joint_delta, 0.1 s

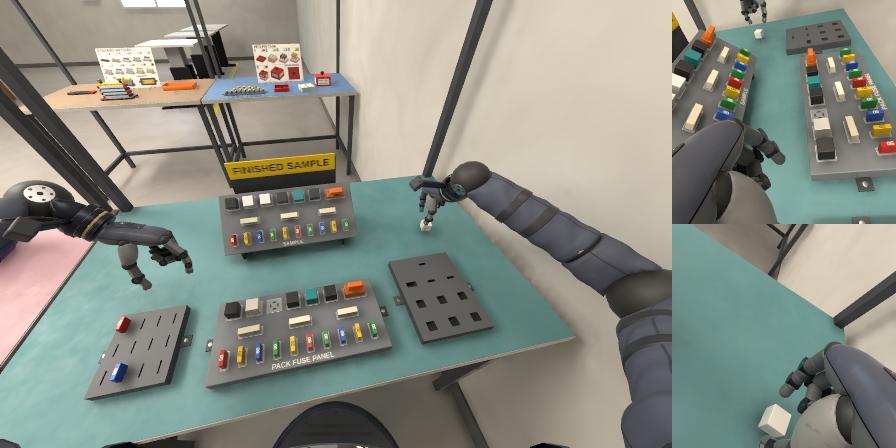R joints 64 49 -62 94 49 -71 44, 632 -267 90, 0 0 -100, 100 -2 0, 25, tips 15 19 125, 15 74 126, 6 43 74, -10 40 66, -22 39 60. L joints 62 85 -64 100 130 -79 -43, 387 354 140, -37 -20 -91, -49 87 0, 42, tips 15 -8 124, 15 -86 125, 6 -44 74, -10 -40 66, -22 -39 59. Torso joints 686. Base. Head 0 45. Camera 131 0 550, 71 0 -71, 0 -100 0

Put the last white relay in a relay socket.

R492499503452502533470501t500499500i500500500m500500499r500501499l500500499 L500500500500500500500499t500500500i500500500m500500500r500500500l500500500 B500500500
